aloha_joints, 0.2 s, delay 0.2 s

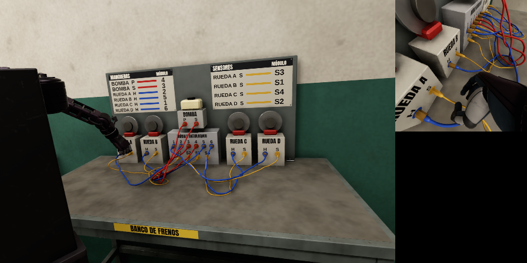R joints 95 0 125 110 -62 -33 35, 372 -486 97, 60 -16 -79, -73 -52 -44, 9, tips 15 24 90, 14 55 92, 5 36 62, -9 34 56, -18 32 50. Torso joints 784. Base. Camera -701 -34 423, 72 -66 -22, -68 -73 -7
[1.657, -0.002, 2.174, 1.912, -1.085, -0.579, 0.605, 0.11, 0.015, 0.024, 0.090, 0.014, 0.055, 0.092, 0.005, 0.036, 0.062, -0.009, 0.034, 0.056, -0.018, 0.032, 0.050, 0.784, 0.000, 0.000, 0.000]

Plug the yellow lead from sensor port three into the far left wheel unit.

[1.665, -0.036, 2.169, 1.952, -1.060, -0.586, 0.586, 0.11, 0.015, 0.023, 0.090, 0.014, 0.054, 0.092, 0.005, 0.037, 0.062, -0.009, 0.034, 0.056, -0.017, 0.033, 0.049, 0.784, 0.000, 0.000, 0.000]
